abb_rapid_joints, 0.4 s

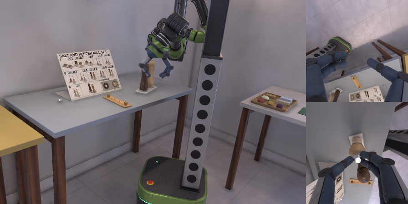R joints 1 -38 141 -15 -67 -160, 286 -251 254, -1 -2 -100, -94 35 1, 16, tips 0 -17 145, 12 16 146, -12 15 147. L joints 94 -7 131 36 -101 130, 118 553 313, 0 0 -100, 87 50 0, 42, tips 0 30 129, 12 -29 131, -12 -29 131. Torso joints 812. Base. Camera -55 1635 605, 15 -93 -35, -98 -19 9
T_ROB_R: MoveAbsJ [0.7,-37.6,141.2,-14.6,-66.6,-159.5], vmax, fine, tool0;
T_ROB_R: g_MoveTo 15.6;
T_ROB_R: Set_thumb [0.0,-17.3,144.7];
T_ROB_R: Set_index [11.5,15.9,146.2];
T_ROB_R: Set_middle [-11.5,14.9,146.6];
T_ROB_L: MoveAbsJ [94.4,-6.9,130.7,36.4,-101.5,130.1], vmax, fine, tool0;
T_ROB_L: g_MoveTo 41.6;
T_ROB_L: Set_thumb [0.0,30.1,129.4];
T_ROB_L: Set_index [11.5,-28.7,130.8];
T_ROB_L: Set_middle [-11.5,-28.6,130.7];
Set_torso [812.2];
Set_base [0.0,0.0,0.0];

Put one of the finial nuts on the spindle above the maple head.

T_ROB_R: MoveAbsJ [0.1,-37.4,139.3,-15.5,-65.4,-158.6], vmax, fine, tool0;
T_ROB_R: g_MoveTo 0.6;
T_ROB_R: Set_thumb [0.0,-8.5,141.8];
T_ROB_R: Set_index [11.5,9.8,144.4];
T_ROB_R: Set_middle [-11.5,7.5,144.5];
T_ROB_L: g_MoveTo 41.7;
T_ROB_L: Set_thumb [0.0,30.1,129.3];
T_ROB_L: Set_index [11.5,-28.5,130.8];
T_ROB_L: Set_middle [-11.5,-28.3,130.7];
Set_base [0.1,0.0,0.0];
